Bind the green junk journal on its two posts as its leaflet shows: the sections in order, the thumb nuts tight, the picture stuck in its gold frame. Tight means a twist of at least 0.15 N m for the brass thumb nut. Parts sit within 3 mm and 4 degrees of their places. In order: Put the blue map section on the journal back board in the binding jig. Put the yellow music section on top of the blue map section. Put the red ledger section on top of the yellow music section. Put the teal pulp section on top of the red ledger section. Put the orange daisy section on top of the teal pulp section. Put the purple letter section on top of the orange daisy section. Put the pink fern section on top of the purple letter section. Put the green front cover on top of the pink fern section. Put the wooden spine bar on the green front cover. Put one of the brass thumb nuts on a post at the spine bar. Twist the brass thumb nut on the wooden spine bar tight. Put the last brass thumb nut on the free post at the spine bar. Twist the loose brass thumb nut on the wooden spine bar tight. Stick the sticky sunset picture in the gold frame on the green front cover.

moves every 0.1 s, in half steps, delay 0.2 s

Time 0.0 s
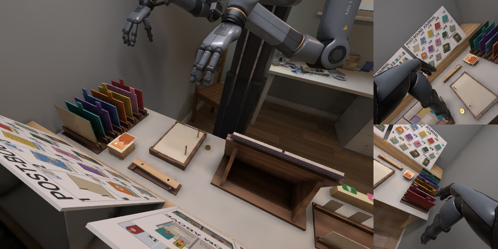C540 R450553456500600500439500421096t517487622i529606624m506607625r482607621e535523524 L517550367500600500562500579096t517513622i529394624m506393625r482393621e616536391

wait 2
Rr501490501
Rr504458495
Rr505437468
Rr503450449
Rr501478455
hold
Rr500500492
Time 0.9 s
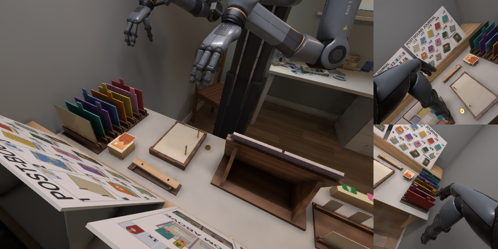C540 R450553456500600500439500421096t517487622i529606624m506607625r487543591e535523524 L517550367500600500561500579096t517513622i529394624m506393625r482393621e616536391

hold
R500502497
R495506485499498499500
R486516462494496497500
R476524437493494496500e451520482
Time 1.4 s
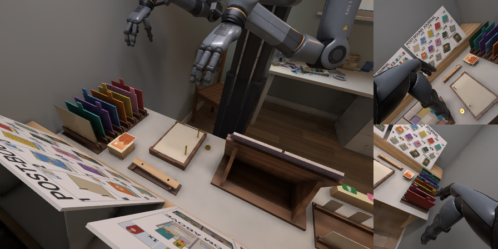C540 R450553456500600500439500421096t517487622i529606624m506607625r487540567e535524524 L517550367500600500561500579096t517513622i529394624m506393625r482393621e616536391

R470532415493492496500e433522476
R463534398491490498500e419524464
R459534386491488498500e409522454
R454528379493488499500e400516446
R450522380496490502500e399506439
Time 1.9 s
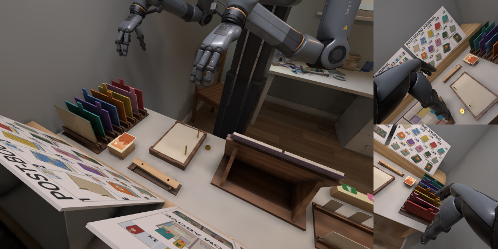C540 R445559440503600495443498418096t517487622i529606623m506607625r487540567e520529518 L517550367500600500561500579096t517513622i529394624m506393625r482393621e616536391

R446516385499490504500e400496437
R444508396499492507500e407488439
R441500413500496508500e419482444
R445494430500498508500e432478450
R451490447500500508500e445478460
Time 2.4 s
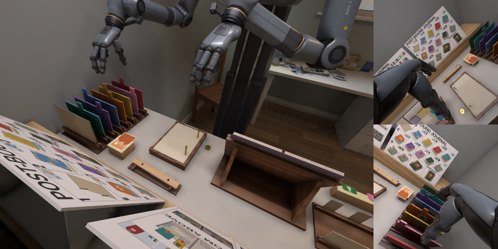C540 R430566406503600492453495412096t517487622i529606623m506607625r487540567e493530501 L517550367500600500561500579096t517513622i529394624m506393625r482393621e616536391

R460488463500502508500e461482472
R475492480e477490484
R491496492
hold
hold
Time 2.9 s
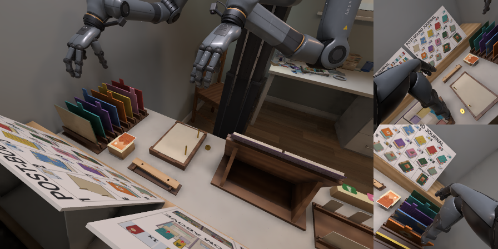C540 R417564393497600494453493412096t517487622i529606623m506607625r487540567e479525491 L517550367500600500561500579096t517513622i529394624m506393625r482393621e616536391

hold
hold
L499508499504496498500
L496530496513486495500e488498495
L494560492524472489500e478496485
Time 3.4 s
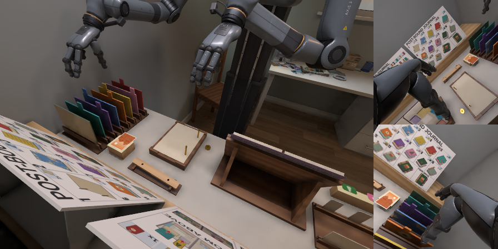C540 R417564393497600494453493412096t517487622i529606623m506607625r487540567e479525491 L517550367500600500561500579096t517513622i529394624m506393625r482393621e616536391

L494584486533458485500e467496483
L497594483537448480500e458496483
L502592483534444477500e457494482
L507576487529446478500e461494483
L508552494521458484500e471494487
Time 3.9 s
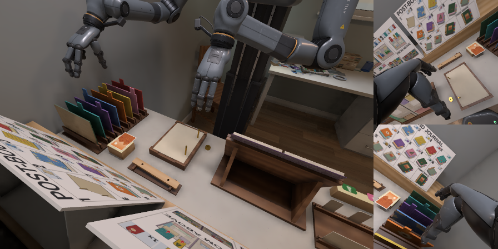C540 R417564393497600494453493412096t517487622i529606623m506607625r487540567e479524491 L517567365508596525534474590096t517513622i529394623m506393625r482393621e609535388

L507526498511478491500e484496494
L504508498503492497500e494498497
hold
hold
hold
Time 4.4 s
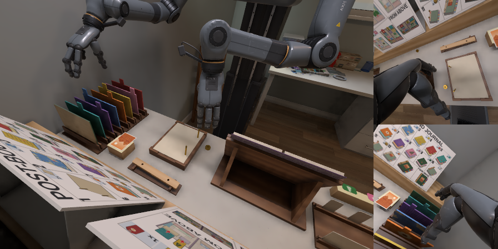C540 R417564393497600494453493412096t517487622i529606623m506607625r487540567e479524491 L518580364509589544500456590096t517513622i529394623m506393625r482393621e603534385

R499514499t500504501i500497501m500496500 L505510494t500497501i500503501m500504500r500504500
R499528501t500509502i499491501m500491500 L512520490t500491502i499509501m500509500r501510500
R500534500t500510501i499489501m500488500 L516526485t500489501i499511501m500512500r501512500
R500532500t500512501i499488500m500488500 L516528485t500489501i499512500m500512500r501512500
R501532501t500512500i499489500m500488500 L516528485t500489500i499511500m500512500r501512500
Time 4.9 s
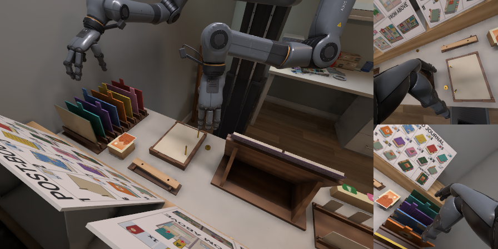C540 R417567393497600494453493412094t517491623i529602625m506603625r487540567e480525491 L519582363509590543500456590095t517509623i529398625m506397625r482398621e604534385

R500534503t500511500i499489500m500488500 L515526487t500489500i499512500m500512500r501512500
R499534501t500511500i499489500m500488500 L515526487t500489500i499512500m500512500r501512500
R499534501t500512500i499489500m500488500 L517528488t500489500i499511500m500512500r501512500
R500534500t500510500i499488500m500488500 L515528487t500490500i499512500m500512500r501512500
R500530500t500509500i499488500m500488500 L515526487t500491500i499512500m500512500r501512500
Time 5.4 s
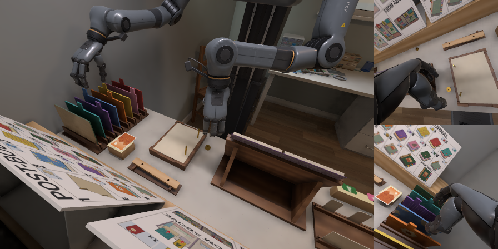C540 R417576393497600494453493412057t517509624i527583625m506583625r487540567e481526490 L523589359509590543500456590057t517491624i527418625m506417625r484418621e607534385

R499518499t500509500i499489500m500489500 L510516493t500491500i499513500m500512500r501512500
Rt500510500i499494500m500495500 Lt500490500i499506500m500511500r501507500
R500500500t500500499i500498500 Lt500489500i499506500m500505500r501506500
Rt501509497i499493498m500494498r500500499 Lt500497499i500504499
Rt500502500i500498500m500498500r500501500 Lt501486496i499512497m500505498
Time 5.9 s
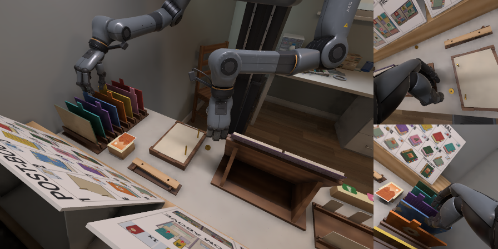C540 R417582393497600494453493412025t517524624i525566625m506566625r487540567e482527488 L526594357509590543500456590024t517476624i525436625m506436625r486436621e609534385

Rr500500501 Lt500496500i500501500m500502500
Rm500501501r500500501 Lt500491498i500503499m500502499
R500502500t501511497i500495498m500494498r500500498 Lt499505501i500496501m500499500
R499516501t500502500i500501500m500501500r500500499 Lt499502501m500499501
R499532501m500502500 Lm500499501
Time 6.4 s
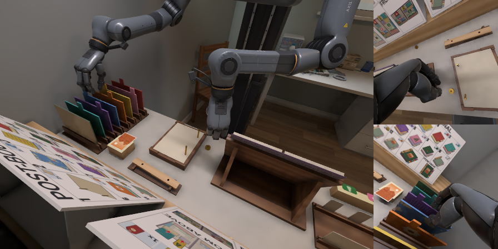C540 R417582393497600494453493412019t517528624i525563625m506564625r487540567e482527489 L526594357509590543500456590007t517465623i524442624m506440624r486439621e609534385

R500546500r500500501 Lt500500501
R500552497499500501500
R501544499
R500530500
R501514501
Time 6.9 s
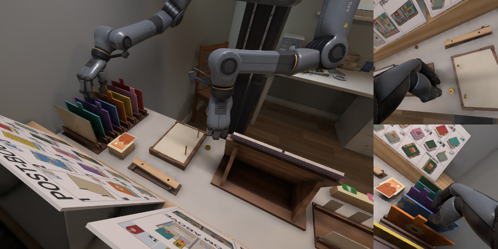C540 R417592393497600493453492412018t517530624i525564625m506564624r487540566e483528486 L526594357509590543500456590010t517467624i525440624m506439625r486439621e609534385

R501504501
hold
hold
Rt500502500i500497500m500498500
Rt500505500i499494500m500496500
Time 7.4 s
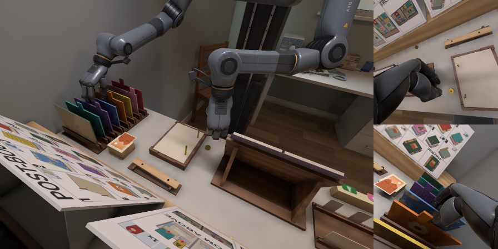C540 R417596393496600493453492412018t517530624i525564625m506564624r487541567e484528485 L526594357509590543500456590010t517467624i525440624m506439625r486439621e609534385

Rm500496500
Rt500505500i499494500m500496500
Rt500504500i499494500m500496500
Rt500504500i499494499m500496500
Rt500504500i500495499m500495500
Rt500500499i500498499m500495500
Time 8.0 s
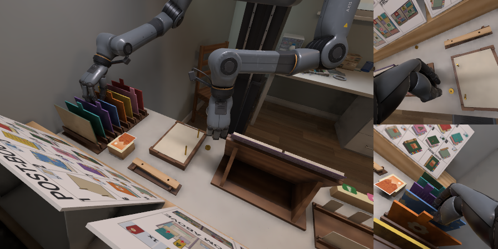C540 R417596393496600493453492412005t517536624i524556625m506559624r487541567e484528485 L526594357509590543500456590010t517467624i525440624m506439625r486439621e609534385

Rt500499499m500495500
Rt501514495i499493497m500496497r500500499
Rt503529488i499487495m500491494r500500497
Rt506539480i498481491m500486490
Rt506536481r500500497
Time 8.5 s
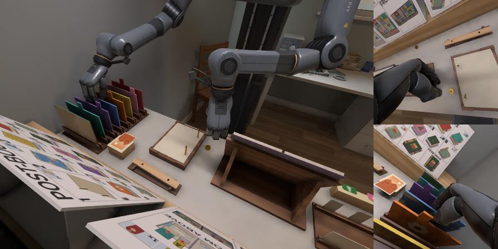C540 R417596393496600493453492412002t517535624i524553624m506553625r487541567e484528485 L526594357509590543500456590010t517467624i525440624m506439625r486439621e609534385

R500498500i498480490m500484490r500500497
R500492500r500500497
R503482500r500500497
R510468498
R521458492r500501497
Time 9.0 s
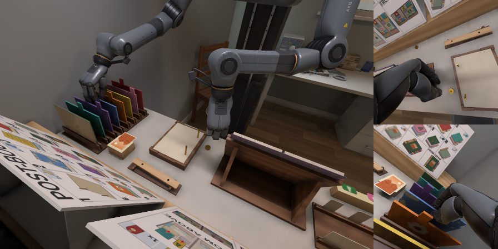C540 R417595393496600493453492412000t516540623i524553625m506554624r487541561e484528485 L526594357509590543500456590010t517467624i525440624m506439625r486439621e609534385

R539452481
R558452469
R578456457r500501499
R589460448
R597464445
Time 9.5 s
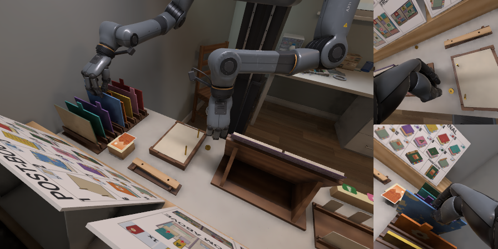C540 R425584389496600493453492412000t516540623i524553625m506554624r487542558e487530488 L526594357509590543500456590010t517467624i525440624m506439625r486439621e609534385

R598466444
R590472450501504496500
R578478460502508491500
R558486469505512486500
R542494479506516479500
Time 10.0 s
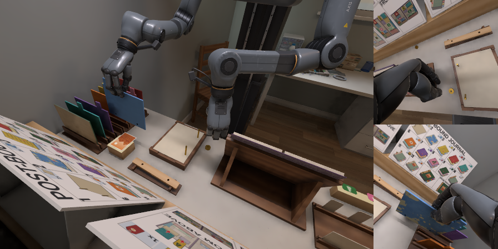C540 R450575375497600493452493413000t516540623i524553625m506554624r486542557e498535482 L526594357509590543500456590010t517467624i525440624m506439625r486439621e609534385

R526504489509522473500e496498472
R513510498510528468500e485494478
R507514501510528466500e488494478
R510516501510528466500e484494479
R511516502511528467500e488494481
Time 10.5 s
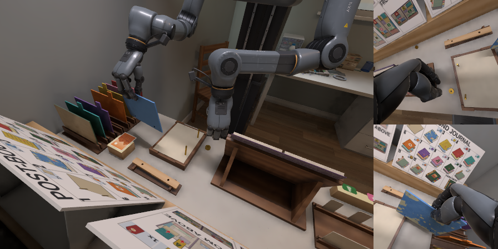C540 R461574371517598499437510423000t516540623i524554625m506554624r486542557e500535474 L526594357509590543500456590010t517467624i525440624m506439625r486439621e609534385

R510514504510530468500e488494483
R510516504509530467500e485494489
R510516507510528466500e491496489
R510518510510528466500e488494492
R513520507509528467500e490494493
